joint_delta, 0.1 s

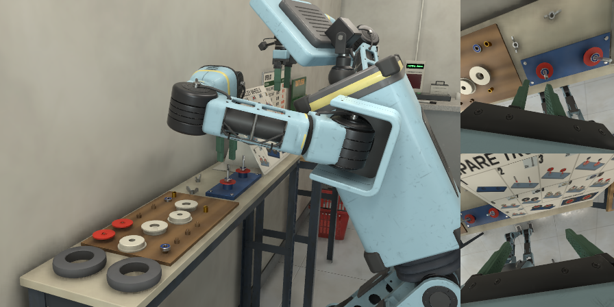R joints 17 128 44 113 -44 96 -135, 365 -302 285, 0 0 -100, 0 -100 0, 110. L joints 130 24 -86 111 -78 94 -123, 421 57 108, 1 0 -100, -50 -86 0, 32. Torso joints 380. Base. Camera -41 1190 421, 36 -90 -24, -93 -38 2

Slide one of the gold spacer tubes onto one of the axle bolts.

R500499500501499500500500 L491589490562493492471490 B500500500
